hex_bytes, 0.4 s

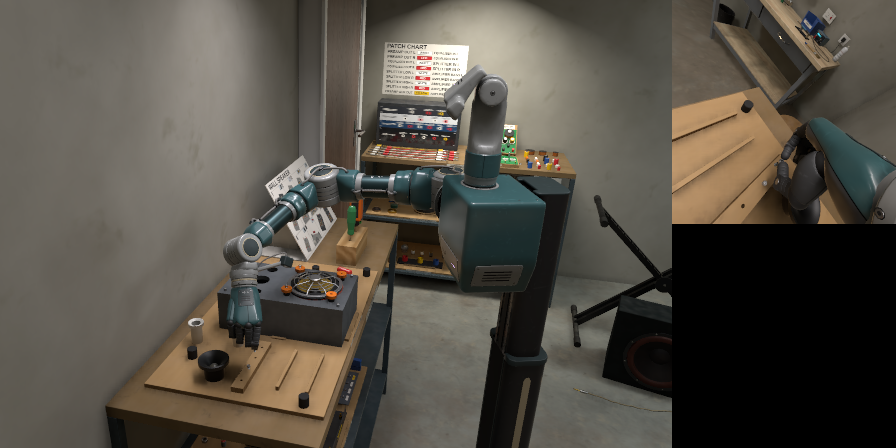R -171 734 1061, 0 100 1, 17 1 -99, 0, tips 17 35 107, 19 54 108, 6 43 71, -10 41 62, -21 39 57. Base. Camera 836, 1 37 93, 100 -2 0

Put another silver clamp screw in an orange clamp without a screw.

BB251C68C8188369C4FF1800800800800800800800800800800800800800800800800800800
